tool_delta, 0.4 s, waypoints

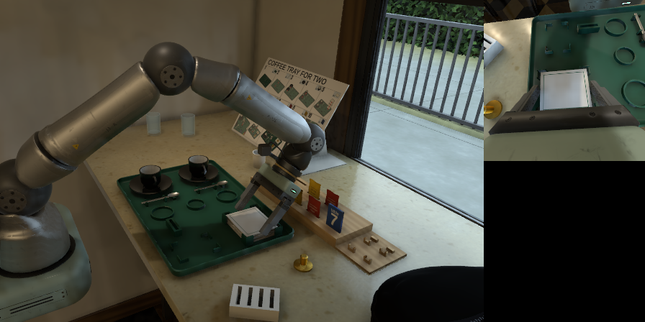R 42 531 810, -56 77 -32, -50 0 86, 102. Base. Camera 566, 1 43 90, 100 -3 0

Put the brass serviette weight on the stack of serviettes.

R506500493501500501508 B500499500
